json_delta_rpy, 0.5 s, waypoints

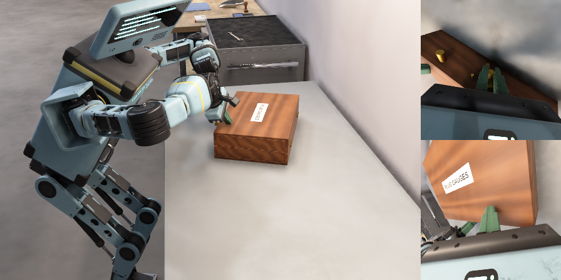R 492 -20 113, 28 50 -82, -7 -84 -54, 0. L 448 131 51, 38 -44 -81, 6 89 -45, 12. Base. Camera 724 -1434 794, -18 87 -47, 98 19 -4

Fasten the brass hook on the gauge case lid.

{"right": {"position": {"x": -0.9, "y": 6.1, "z": -23.9}, "rotation": {"roll": -0.6, "pitch": 1.1, "yaw": 0.3}}, "left": {"position": {"x": 0.6, "y": -14.4, "z": 10.9}, "rotation": {"roll": -2.2, "pitch": -1.5, "yaw": -1.4}, "grip": 0.00}}
